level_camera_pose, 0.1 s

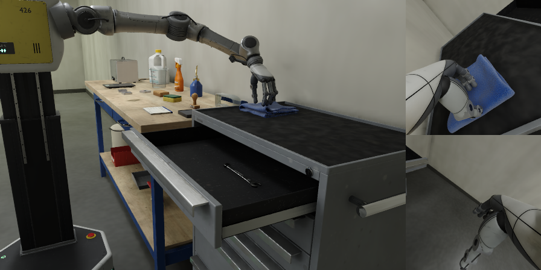R -682 -1 772, 0 100 0, 44 0 -90, 104, tips 9 -10 133, 25 112 135, 7 113 135, -11 113 131. L 228 216 1259, 0 100 0, -49 0 87, 44, tips 14 -21 134, 25 -81 135, 7 -81 135, -11 -81 132. Camera 361, 0 27 96, 100 0 0
R330500443500600500544500410104t500500500i500500500m500500500r500500500 L557554565500600500451500587044t500500500i500500500m500500500r500500500

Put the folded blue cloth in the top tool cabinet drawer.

L557556565500600500451500587044
